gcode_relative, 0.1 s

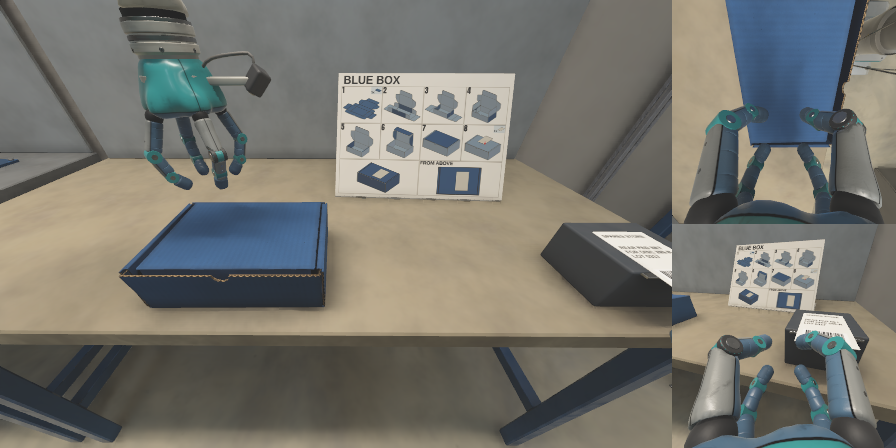R 288 -390 871, 97 25 -6, 14 -70 -70, 40, tips 0 -27 123, 26 0 123, 0 26 123, -26 0 123. L 453 172 965, 0 0 -100, -71 -71 1, 50, tips 0 32 123, 31 0 123, 0 -32 123, -32 0 123. Base. Head 0 36. Camera 164 0 1089, 81 0 -59, 0 -100 0

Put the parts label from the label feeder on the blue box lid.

T1 G91 G1 X-0.6 Y-13.6 Z-0.4 A0.0 B0.0 C0.0 S39.7
T2 G91 G1 X1.2 Y0.6 Z1.6 A0.0 B0.0 C0.0 S50.2
